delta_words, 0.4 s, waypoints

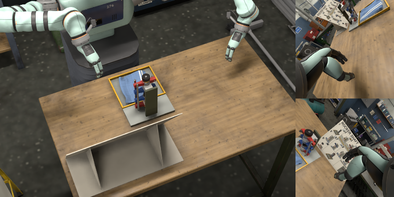R -210 1258 1104, 0 100 0, 55 0 -83, 48, tips 12 9 105, 18 70 105, 4 69 106. L 342 1446 1349, 0 100 0, 45 0 89, 40, tips 13 -13 104, 18 -65 105, 3 -66 105. Base. Camera 1549, -1 79 61, 100 1 0

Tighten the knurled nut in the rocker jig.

R left 1 near 2 open 1t500500500i500501500m500501500 L right 0 close 1t500501500i500500500m500500500 B500500500
